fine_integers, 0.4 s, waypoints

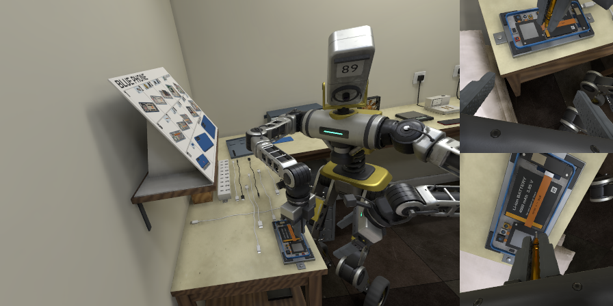R 454 81 60, 0 0 -100, -100 1 0, 9. L 406 189 67, 25 -56 -79, -92 -40 0, 107. Base. Camera 899 425 612, -51 -75 -41, -77 62 -17
45418,8147,6042,22061,-22348,44,921,40648,18926,6727,22359,-14696,7714,10746,0,0,0

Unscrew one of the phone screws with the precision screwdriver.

45457,8208,5735,24037,-20201,46,0,40647,18929,6727,22360,-14697,7717,10746,-7,2,-1
